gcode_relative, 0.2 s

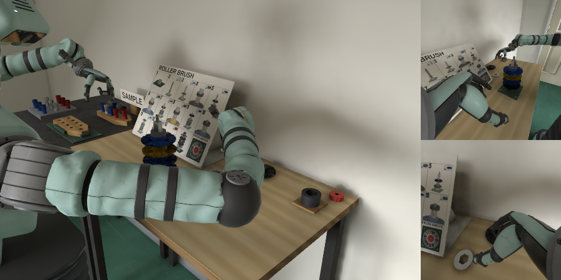R 653 -135 119, 9 64 -77, 99 -14 -1, 42, tips 13 2 104, 12 76 106, 6 37 62. L 443 250 222, -36 -53 -77, -83 55 0, 41, tips 12 -2 104, 12 -76 106, 5 -37 62. Base. Camera -31 -766 537, 63 67 -39, 73 -68 0

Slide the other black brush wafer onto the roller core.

T1 G91 G1 X33.8 Y-20.2 Z-16.4 A0.3 B-0.2 C-4.1 S42.2
